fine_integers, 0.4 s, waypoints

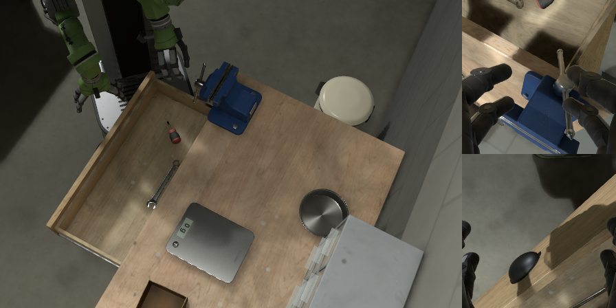R 354 -159 155, 0 0 -100, 0 100 0, 126, tips 18 -74 147, 18 74 147, -18 74 147, -18 -74 147. L 388 98 277, 57 13 -81, -75 49 -45, 52, tips 18 34 147, 18 -34 147, -18 -34 146, -18 34 146. Camera 1215 -81 1698, -34 16 -93, 30 95 6
35391,-15927,15525,-2,-31391,-14,12610,1842,-7382,14668,1842,7363,14674,-1842,7363,14674,-1842,-7363,14674,38779,9800,27746,-13286,21672,-2621,5218,1844,3393,14688,1842,-3425,14696,-1842,-3374,14624,-1842,3372,14626

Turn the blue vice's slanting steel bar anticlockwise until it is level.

35376,-15923,15558,-2,-31408,8,12610,1842,-7381,14669,1842,7362,14675,-1842,7362,14674,-1842,-7362,14674,35103,13888,30255,-15524,20321,-3171,5250,1844,3464,14681,1842,-3446,14651,-1842,-3351,14628,-1842,3350,14629
